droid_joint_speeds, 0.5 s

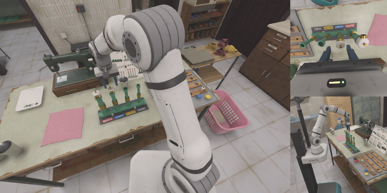R joints -39 28 95 0 57 18, 488 351 290, 0 0 -100, -37 93 0, 52. Torso joints 580. Camera -1 151 805, 62 1 -78, 1 -100 0

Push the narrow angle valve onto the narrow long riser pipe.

[0.36, -0.16, 0.24, 0.00, -0.09, -0.36, 0.53, 0.000]
